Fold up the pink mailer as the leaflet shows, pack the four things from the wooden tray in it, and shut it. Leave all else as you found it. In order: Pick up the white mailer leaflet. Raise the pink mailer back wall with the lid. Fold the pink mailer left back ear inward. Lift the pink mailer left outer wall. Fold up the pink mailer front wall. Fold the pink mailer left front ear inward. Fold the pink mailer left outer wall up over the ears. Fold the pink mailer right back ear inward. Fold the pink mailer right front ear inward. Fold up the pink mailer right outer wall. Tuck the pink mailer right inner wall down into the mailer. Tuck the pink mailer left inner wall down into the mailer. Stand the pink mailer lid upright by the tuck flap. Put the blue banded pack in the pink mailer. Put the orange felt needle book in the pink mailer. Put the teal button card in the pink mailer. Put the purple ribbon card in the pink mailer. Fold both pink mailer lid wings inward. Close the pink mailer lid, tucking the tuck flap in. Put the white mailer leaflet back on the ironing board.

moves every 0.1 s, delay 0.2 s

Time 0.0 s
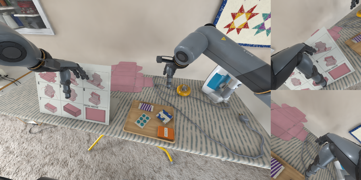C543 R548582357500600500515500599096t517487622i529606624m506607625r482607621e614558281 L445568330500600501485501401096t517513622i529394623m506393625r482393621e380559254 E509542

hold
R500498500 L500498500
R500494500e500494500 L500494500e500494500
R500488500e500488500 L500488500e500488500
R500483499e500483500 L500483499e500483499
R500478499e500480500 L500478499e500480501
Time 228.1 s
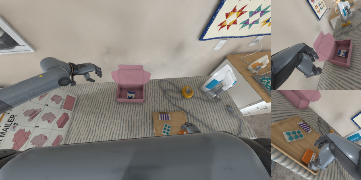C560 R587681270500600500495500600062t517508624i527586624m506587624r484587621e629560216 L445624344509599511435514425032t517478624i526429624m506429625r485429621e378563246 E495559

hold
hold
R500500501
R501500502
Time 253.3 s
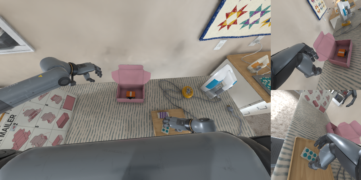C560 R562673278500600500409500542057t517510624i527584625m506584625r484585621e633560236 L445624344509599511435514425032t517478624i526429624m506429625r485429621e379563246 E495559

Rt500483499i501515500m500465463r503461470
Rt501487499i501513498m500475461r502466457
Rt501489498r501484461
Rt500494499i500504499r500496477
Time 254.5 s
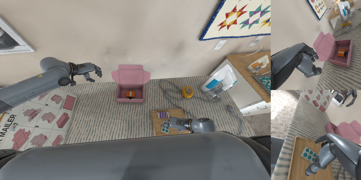C559 R562675279500600500409500542059t517495623i528596625m506544575r487540567e633561237 L445624344509599511435514425032t517478624i526429624m506429625r485429621e379563246 E495559

R499506500t500511495i500494497
R499506501t500508499i500496501m500500499r500500498
R500506500t500501497i500499497m500500501r500500499
R500506500t500501500i500498499m500501500
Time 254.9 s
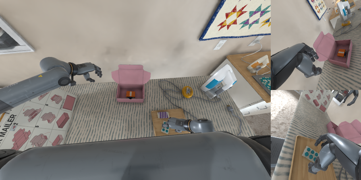C559 R562677279500600500409500542039t517509619i527584620m506544575r487540567e632564237 L445624344509599511435514425032t517478624i526429624m506429625r485429621e379563247 E495559

R500506500t500505500i500495499m500500498r500500499
R500506500t500500497i500501499m500500501r500500501
R500506499t500502499i500498499m500499500r500501500
R500506499t500505499i500495498m500500497r500501498
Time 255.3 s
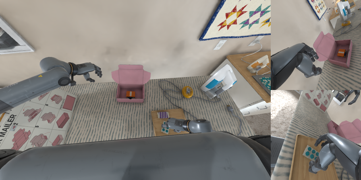C559 R562680279500600500409500542033t517512619i527580619m506544574r487540565e632567237 L445624344509599511435514425032t517478624i526429624m506429625r485429621e379563246 E495559

R500506500t500497500i500502500m500501500r500500501
R500505500t500501500i500499500m500501500r500499500
Rt500505499i500496499m500500498r500500498
Rt500497497i500503498m500500501r500500501
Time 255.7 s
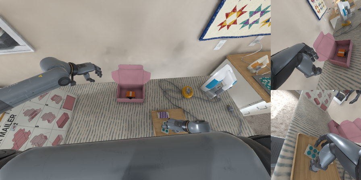C559 R562683278500600500409500542032t517513617i527579618m506544573r487541566e631569236 L445624344509599511435514425032t517478624i526429624m506429625r485429621e379563247 E495559

Rt500498500i500502500r500500501
Rt500502500i500498499m500500499r500500499
R497500506500498500500t500497499i500503499m500500501r500500501
R493500517500496500500
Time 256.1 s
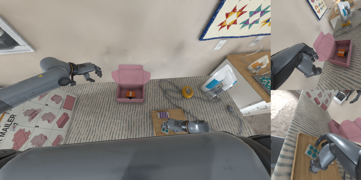C559 R562683278500600500409500542033t517512616i527580617m506544574r487540566e631569236 L445624344509599511435514425032t517478624i526429624m506429625r485429621e379563247 E495559

R494500519500496500500
R498499511
hold
hold
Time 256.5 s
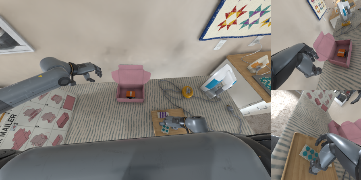C560 R560683284500600500407500537037t517510614i527583616m506544575r487540567e631569245 L445624344509599511435514425032t517478624i526429624m506429625r485429621e379563246 E495559

R500500498
hold
R500501500
R499505499
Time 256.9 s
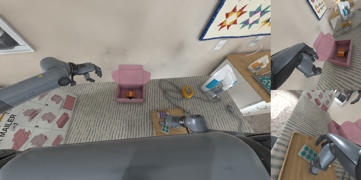C559 R560683284500600500407500537037t517510614i527583615m506544575r487540567e631569246 L445624344509599511435514425032t517478624i526429624m506429625r485429621e379563247 E495559

R499509496
R500512496
R500512498
R500508499
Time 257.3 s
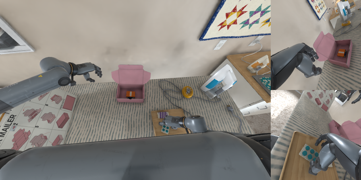C560 R560686283500600500407500538037t517510614i527583615m506544575r487540567e631572243 L445624344509599511435514425032t517478624i526429624m506429625r485429621e379563246 E495559

hold
hold
hold
hold
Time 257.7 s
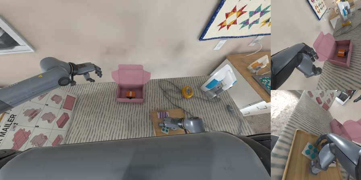C559 R560689283500600500407500537037t517510614i527583615m506544575r487540567e630574244 L445624344509599511435514425032t517478624i526429624m506429625r485429621e379563247 E495559

R500500500
R500501500
hold
R500501500
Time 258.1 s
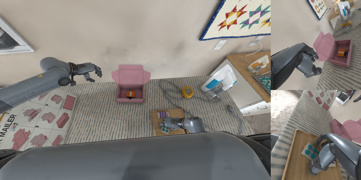C559 R560689283500600500407500537037t517510614i527583615m506544575r487540567e630574244 L445624344509599511435514425032t517478624i526429624m506429625r485429621e379563247 E495559

R500501500
R500501500t500502496i500497496
Rt500505494i500495494
Ri500495495
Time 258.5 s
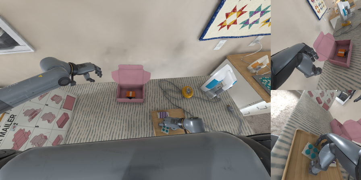C559 R560689283500600500407500537036t517510613i527582614m506544575r487540567e630575244 L445624344509599511435514425032t517478624i526429624m506429625r485429621e379563247 E495559

Rt500505497i500495498
Rt500504499i500496499
Rt500504499i500496499
Rt500505500i500495500
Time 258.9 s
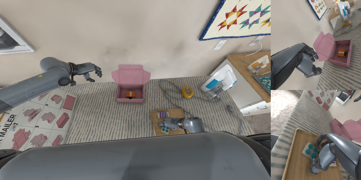C559 R560689283500600500407500537027t517516608i527575609m506544575r487540567e630575244 L445624344509599511435514425032t517478624i526429624m506429625r485429621e379563246 E495559

Rt500504500i500495500
Rt500503500i500495500
Rt500502500i500500499
Rt500502500i500501500
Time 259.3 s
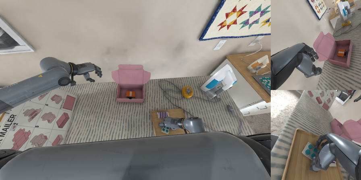C559 R560689283500600500407500537019t517521608i526569609m506544575r487540567e630575244 L445624344509599511435514425032t517478624i526429624m506429625r485429621e379563247 E495559

R500501500t500503500i500502500
Rt500504500
hold
Rt500503500
hold
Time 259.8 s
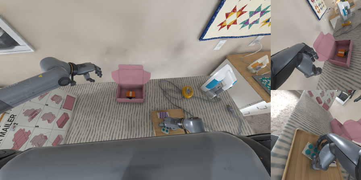C559 R560689283500600500407500537015t517526608i526571609m506544575r487540567e630575244 L445624344509599511435514425032t517478624i526429624m506429625r485429621e379563247 E495559

Rt500502500
hold
R500501500
Rt500502500
Rt500498500i500499500
Rt500501499i500496499m500500497r500500497
hold
R500501500m500500497r500500497
Rt500502500i500498500m500500497r500500497
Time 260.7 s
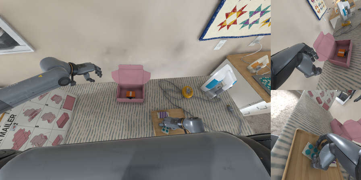C559 R560690283500600500407500537012t518528607i526568608m506544573r487540565e630575244 L445624344509599511435514425032t517478624i526429624m506429625r485429621e379563247 E495559

Rm500500497r500500497
R500501500i500498500m500500497r500500497
Rt500502500m500500497r500500497
Ri500498500m500500497r500501498
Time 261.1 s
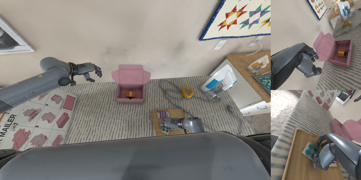C559 R560690283500600500407500537009t517530607i526566608m506544569r487540561e630575244 L445624344509599511435514425032t517478624i526429624m506429625r485429621e379563247 E495559

Rm500500497
Rt500501500r500501499
R500499500t500501500i500499500r500501499
R500496500t500501500i500499500
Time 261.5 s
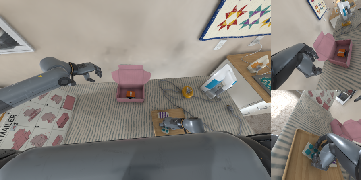C559 R560690283500600500407500537006t518532606i526564607m506544565r487541559e630575244 L445624344509599511435514425032t517478624i526429624m506429625r485429621e379563247 E495559

R500493500t500502500i500498500
R500491500
R500493500t500502501i500497501m500500510r500498509
Rt500502501i500497501
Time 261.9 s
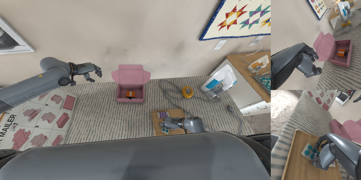C559 R560687283500600500407500537003t518533606i525562607m506544565r487542558e630573244 L445624344509599511435514425032t517478624i526429624m506429625r485429621e379563246 E495559

R500499500t500502501i500497501
Rt500503501i500496501m500500502
R500500500t500503500i500496500
Rt500503500i500495500
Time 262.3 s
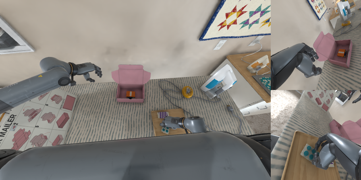C559 R560686283500600500407500537000t518536608i525558609m506544575r487540567e631572244 L445624344509599511435514425032t517478624i526429624m506429625r485429621e379563247 E495559

R500496500t500504500i500495500
R500489500i500495500
R500488499t500504500
R500493499t500502499i500498499r500500499
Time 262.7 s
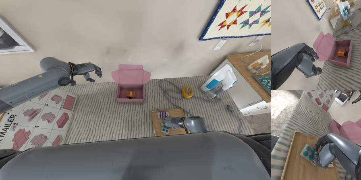C559 R560684283500600500407500537000t518539608i524552609m506544575r487540567e631570244 L445624344509599511435514425032t517478624i526429624m506429625r485429621e379563247 E495559

R500498500t500502498i500497498m500500497r500500497
Rt500502498 L500500501
Rm500500497r500500497
Rt500500501i500500501 L500500500
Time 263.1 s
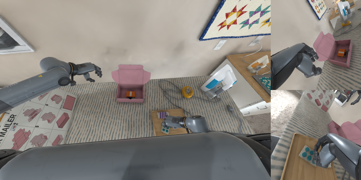C559 R560682283500600500407500537000t517540607i524551609m506544572r487540564e632569244 L445624345509599511435514425032t517478624i526429624m506429625r485429621e379563247 E495559

R500501500t500489505i501512505m500500501r500500501
Rt499475508i502526507m500500503r500500503
Rt501475505i503529505m500500503r500500504
Rt501481502m500500502r500500502
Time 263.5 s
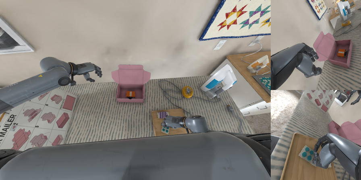C559 R560682283500600500407500537008t517529613i525564614m506544573r487540565e632569244 L445624345509599511435514425032t517478624i526429624m506429625r485429621e379563247 E495559

R500501500
hold
Rt499498500
R501500500
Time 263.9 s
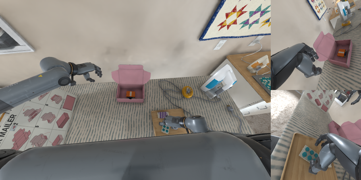C559 R560683283500600500407500537036t518510615i527583616m506544575r487540567e631569244 L445624345509599511435514425032t517478624i526429624m506429625r485429621e379563247 E495559

R501501500
hold
hold
hold
R500505500
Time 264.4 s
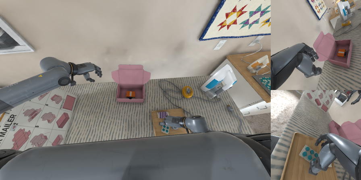C559 R560683283500600500407500537037t517510615i527583616m506544575r487540567e631569244 L445624345509599511435514425032t517478624i526429624m506429625r485429621e379563247 E495559

R500510500
R500512500
R500512500
hold
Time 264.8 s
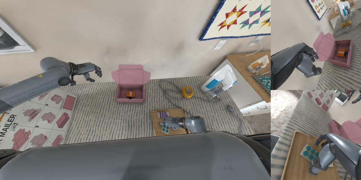C559 R560687283500600500407500537037t517510615i527583616m506544575r487540567e631572244 L445624345509599511435514425032t517478624i526429624m506429625r485429621e379563247 E495559

R500502500
R500500500
hold
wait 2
R500501500
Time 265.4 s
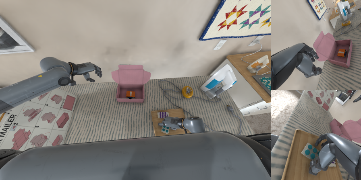C559 R560688283500600500407500537037t517510615i527583616m506544575r487540567e630574244 L445624345509599511435514425032t517478624i526429624m506429625r485429621e379563247 E495559

R500502500
hold
R500501500
Rt501502496i500497496
Rt501505493i500495493
Ri500495494
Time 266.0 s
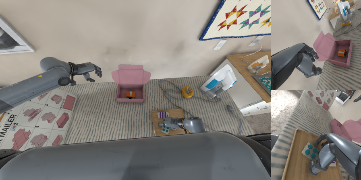C559 R560689283500600500407500537036t517510614i527582615m506544575r487540567e630574244 L445624345509599511435514425032t517478624i526429624m506429625r485429621e379563247 E495559

Rt500505497i500495497
Rt500505499i500495500
Rt500505500i500495500
Rt500504500i500495500
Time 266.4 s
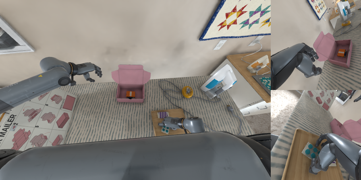C559 R560689283500600500407500537026t518517608i527575609m506544575r487540567e630575244 L445624345509599511435514425032t517478624i526429624m506429625r485429621e379563247 E495559

Rt500503500i500495500
Rt500503500i500495500
Ri500495500
Rt499503500i499495500
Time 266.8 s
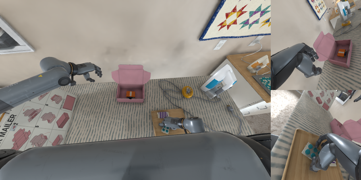C559 R560689283500600500407500537018t518522608i526569609m506544575r487540567e630575244 L445624345509599511435514425032t517478624i526429624m506429625r485429621e379563247 E495559

Rt499503500i499495500
Rt500503500i500495500
Rt500504500i499495500
Rt500504500i499495500
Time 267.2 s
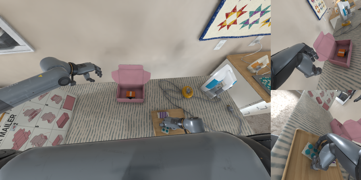C559 R560689283500600500407500537011t517525608i525562609m506544575r487540567e630575244 L445624345509599511435514425032t517478624i526429624m506429625r485429621e379563247 E495559

Rt500504500i500495500
Rt500504500i499495500
Rt500504500i499495500
Rt500504500i500495500
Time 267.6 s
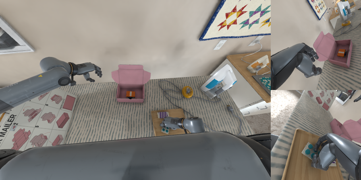C559 R560689283500600500407500537003t517530608i525556609m506544575r487540567e630575244 L445624345509599511435514425032t517478624i526429624m506429625r485429621e379563247 E495559

Rt500504500i500496500
R500501500t500505500
Rt500505500
Rt500505500
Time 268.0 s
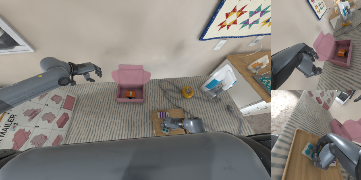C559 R560689283500600500407500537000t517535608i524551609m506544575r487540567e630575244 L445624345509599511435514425032t517478624i526429624m506429625r485429621e379563247 E495559

R500501500t500504500
Rt500505500
Rt500501499i500498499
Rt501503498i500496497m500500498r500500498
Rm500500497r500500497
Rm500500497r500500497
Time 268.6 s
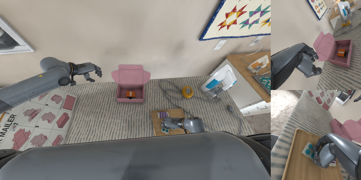C559 R560689283500600500407500537000t517539607i524550609m506544574r487540566e630575244 L445624345509599511435514425032t517478624i526429624m506429625r485429621e379563247 E495559

Rm500500497r500500497
Rm500500497r500500497
R500499500m500500497r500500497
R500496500m500500497r500500497
R500493500m500500497r500501498
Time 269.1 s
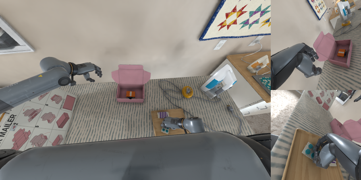C559 R560689283500600500407500537000t517540607i524550608m506544569r487540561e630575244 L445624345509599511435514425032t517478624i526429624m506429625r485429621e379563247 E495559

R500491500m500500497
R500490499m500501498r500501499
R499488499r500501499
R500487500t501501499i500498499m500500501r500501500
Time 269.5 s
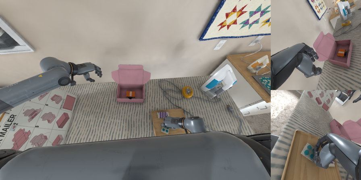C559 R560686283500600500407500537000t517540607i524550608m506544566r487541559e631571244 L445624345509599511435514425032t517478624i526429624m506429625r485429621e379563247 E495559

R500492500m500500502r500500501
Rm500499502r500500502
R500500500t500501499i500499499m500500502
Rr500500501
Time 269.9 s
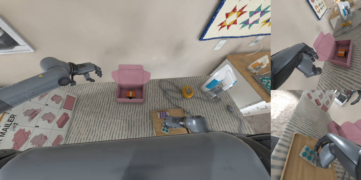C559 R560682283500600500407500538000t517539607i524550608m506544567r487542559e632568244 L445624345509599511435514425032t517478624i526429624m506429625r485429621e379563247 E495559

Rt500501500m500500501r500499501
Rt500494503i501507503m500500502r500499502
R500501500t500481507i502522507m500500505r500499504
Rt500475507i502529507m500500506r500499505
Rt500480504i502524504r500500504
R500501500t500487501
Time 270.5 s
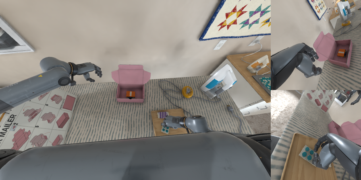C559 R560682283500600500407500538011t517527612i525565614m506544572r487540563e632569244 L445624345509599511435514425032t517478624i526429624m506429625r485429621e379563247 E495559

R500501500501500500500t500494500r500500501
hold
R500501500
hold
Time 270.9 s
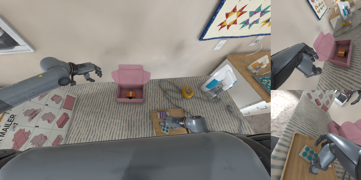C559 R560683283500600500407500538037t517510614i527583616m506544575r487540566e631569243 L445624344509599511435514425032t517478624i526429624m506429625r485429621e379563247 E495559

hold
hold
R500506500
R499511500
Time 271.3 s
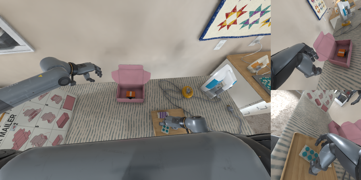C559 R560683283500600501407500537037t517510614i527583616m506544575r487540567e631569243 L445624345509599511435514425032t517478624i526429624m506429625r485429621e379563247 E495559

R499512500
R500511500
R500507500
hold
